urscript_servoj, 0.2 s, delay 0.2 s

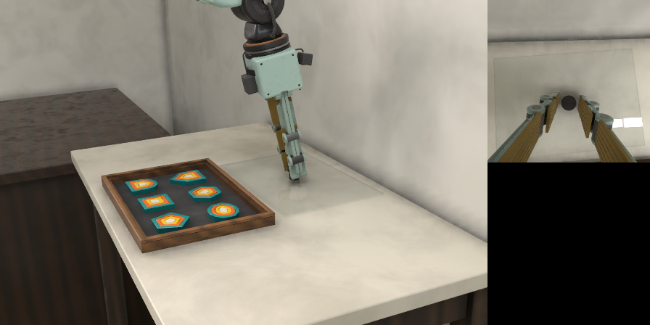R joints 3 82 29 -2 57 8, 1201 -63 40, 20 -4 -98, -18 -98 0, 42. Torso joints 230. Camera 647 -1132 459, 36 87 -33, 92 -39 -3
servoj([0.0462, 1.4356, 0.5097, -0.0331, 0.9927, 0.1455])
rq_move(194)
set_torso([0.230])

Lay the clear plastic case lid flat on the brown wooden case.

servoj([0.0463, 1.4353, 0.5159, -0.0332, 0.9845, 0.1458])
